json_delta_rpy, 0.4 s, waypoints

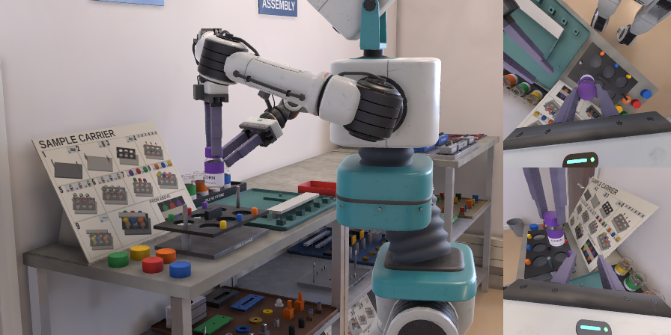R 480 -225 166, 56 66 -50, 76 -65 0, 51. L 459 -91 214, 1 0 -100, -53 85 0, 42. Base. Camera -61 1422 446, 27 -95 -17, -96 -27 -2

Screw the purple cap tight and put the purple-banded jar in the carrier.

{"right": {"position": {"x": 15.1, "y": -62.6, "z": -23.1}, "rotation": {"roll": -0.1, "pitch": 0.2, "yaw": -19.9}}, "left": {"position": {"x": -0.3, "y": -3.7, "z": -6.6}, "rotation": {"roll": -0.1, "pitch": 0.0, "yaw": 45.7}, "grip": 0.25}}
